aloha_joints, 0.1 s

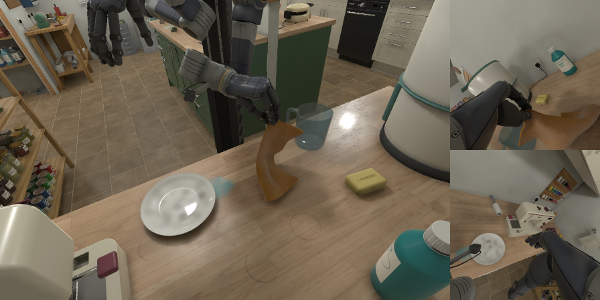R joints -65 82 41 78 -66 -98 0, 518 62 366, 0 0 -100, 100 0 0, 96, tips 15 -12 123, 21 106 124, 4 106 125, -13 107 122, -28 104 102. L joints -23 22 14 99 -78 -102 55, 444 345 173, -2 52 -85, -18 -84 -51, 0, tips 13 -38 125, 21 -52 126, 9 -54 128, -11 -43 119, -28 -49 109. Torso joints 700. Camera 917 421 487, -70 -31 -65, -33 94 -10
[-0.399, 0.382, 0.245, 1.734, -1.357, -1.779, 0.958, 0.00, 0.013, -0.038, 0.125, 0.021, -0.052, 0.126, 0.009, -0.054, 0.128, -0.011, -0.043, 0.119, -0.028, -0.049, 0.109, -1.128, 1.439, 0.708, 1.356, -1.157, -1.711, 0.006, 1.00, 0.015, -0.012, 0.123, 0.021, 0.106, 0.124, 0.004, 0.106, 0.125, -0.013, 0.107, 0.122, -0.028, 0.104, 0.102, 0.700]

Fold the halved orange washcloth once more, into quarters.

[-0.465, 0.316, 0.201, 1.690, -1.403, -1.817, 1.097, 0.00, 0.021, -0.083, 0.100, 0.019, -0.029, 0.114, 0.005, -0.037, 0.119, -0.011, -0.042, 0.119, -0.028, -0.050, 0.109, -1.128, 1.439, 0.709, 1.356, -1.157, -1.711, 0.006, 1.00, 0.015, -0.012, 0.123, 0.021, 0.106, 0.124, 0.004, 0.106, 0.125, -0.013, 0.107, 0.122, -0.028, 0.104, 0.102, 0.700]
